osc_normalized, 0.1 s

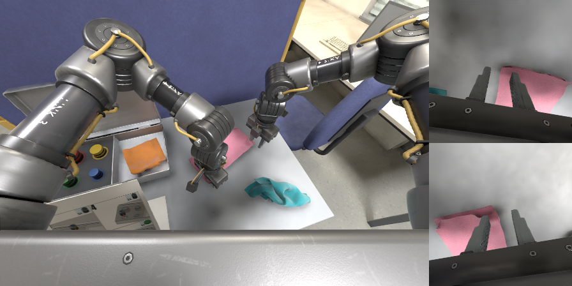R 502 -176 38, 0 0 -100, -76 -65 0, 37. L 335 11 36, 1 0 -100, 75 66 0, 33. Base. Head 0 56. Camera 121 0 597, 56 0 -83, 0 -100 0

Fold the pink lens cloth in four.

[0.002, 0.009, 0.015, 0.006, 0.001, -0.096, 0.33, 0.059, -0.001, 0.021, -0.019, 0.001, -0.060, 0.31, 0.000, 0.000, 0.000, 0.000, 0.000]
